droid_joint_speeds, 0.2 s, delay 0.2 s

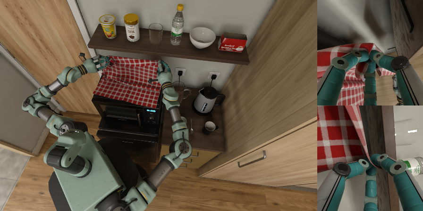R joints 85 -3 -77 65 9 -2 106, 640 290 485, 42 89 16, 46 -36 81, 0, tips 0 -2 146, 8 4 149, -5 5 148. L joints 119 118 -98 127 -124 35 23, 411 552 443, 100 4 -8, 8 14 99, 1, tips 0 6 147, 6 -7 148, -9 -5 147. Torso joints 489. Camera 174 -247 1173, 34 39 -86, 79 -62 3

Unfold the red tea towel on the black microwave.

[0.06, -0.04, -0.32, -0.13, 0.09, 0.06, 0.07, 0.61, 0.000, 0.000, 0.000, 0.000, 0.000, 0.000, 0.000, 0.000, 0.000, -0.27, -0.19, 0.00, -0.32, 0.57, -0.02, -0.53, 0.66, 0.000, 0.000, 0.000, 0.000, 0.000, 0.000, 0.000, 0.000, 0.000, -0.003]
